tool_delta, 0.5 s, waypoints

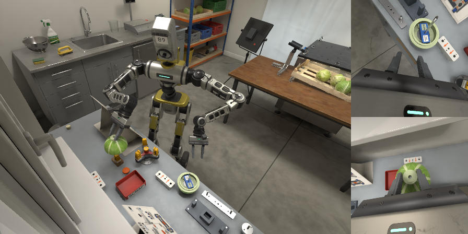R -303 759 712, -42 76 -50, -76 0 65, 37. L 167 905 707, -1 82 -57, -100 0 2, 41. Base. Camera 1041, 3 65 76, 100 -4 0

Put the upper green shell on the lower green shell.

R500499499500500500463 L500499500 B500500658
